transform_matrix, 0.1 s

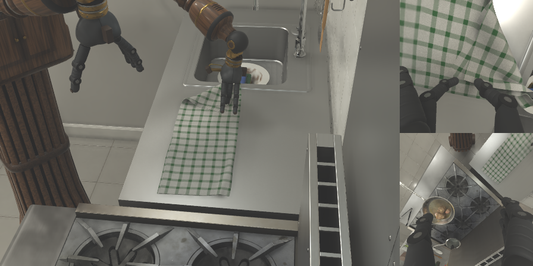R 666 29 583, 0 0 -100, 0 100 0, 126, tips 0 -75 145, 23 74 147, 0 74 147, -23 74 147. L 344 619 60, -10 -15 -98, -82 57 0, 29, tips 0 24 145, 23 -103 129, 0 -22 147, -23 -103 129. Camera 1598 -367 1225, -63 43 -64, 59 80 -4
right matrix: -1.000 -0.001 -0.001 0.666 -0.001 1.000 0.000 0.029 0.001 0.000 -1.000 0.583; gripper: 0.126; thumb: 0.000 -0.075 0.145; index: 0.023 0.074 0.147; middle: 0.000 0.074 0.147; ring: -0.023 0.074 0.147
left matrix: -0.559 -0.823 -0.100 0.344 -0.810 0.568 -0.148 0.619 0.179 -0.002 -0.984 0.060; gripper: 0.029; thumb: 0.000 0.024 0.145; index: 0.023 -0.103 0.129; middle: 0.000 -0.022 0.147; ring: -0.023 -0.103 0.129

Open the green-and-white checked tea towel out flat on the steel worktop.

left matrix: -0.661 -0.742 -0.112 0.342 -0.733 0.670 -0.118 0.621 0.163 0.004 -0.987 0.053; thumb: 0.000 0.025 0.145; ring: -0.023 -0.102 0.129
